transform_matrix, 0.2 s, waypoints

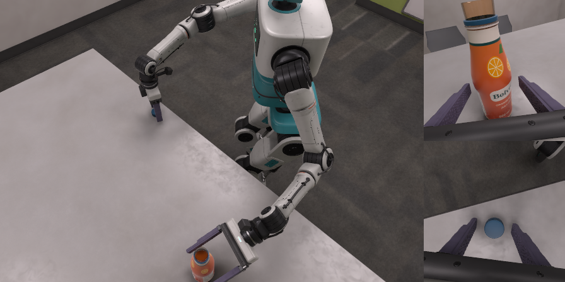R 537 63 13, 0 0 -100, -42 91 0, 77. L 301 706 70, 79 46 -41, 50 -87 0, 106. Camera 254 897 996, 3 -57 -82, -100 -5 0
right matrix: -0.908 -0.420 0.000 0.537 -0.420 0.908 0.001 0.063 0.000 0.001 -1.000 0.013; gripper: 0.077
left matrix: 0.350 0.501 0.792 0.301 0.208 -0.866 0.456 0.706 0.913 0.005 -0.407 0.070; gripper: 0.106

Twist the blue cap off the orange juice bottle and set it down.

right matrix: -0.908 -0.420 0.000 0.537 -0.420 0.908 0.001 0.063 -0.001 0.000 -1.000 0.013
left matrix: 0.349 0.501 0.792 0.301 0.207 -0.865 0.456 0.706 0.914 0.005 -0.406 0.070; gripper: 0.108
